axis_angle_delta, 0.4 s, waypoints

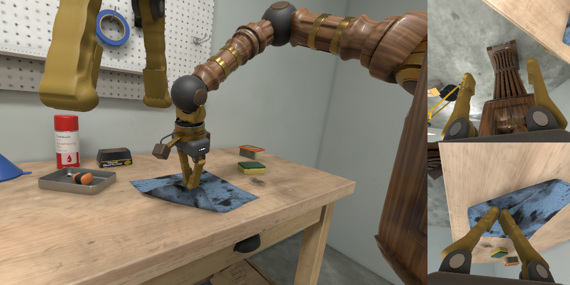R 448 -315 70, -2 -24 -97, 77 -63 14, 2. L 431 -16 264, 0 0 -100, 0 -100 0, 100. Camera 330 146 265, 15 -97 -20, -98 -17 9

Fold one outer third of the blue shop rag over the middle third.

right position: -2.1 -7.0 0.1; rotation: 0.45 -0.88 0.18 18.8; gripper: 0.0
left position: -0.1 0.0 0.0; rotation: -0.11 -0.99 -0.02 0.2
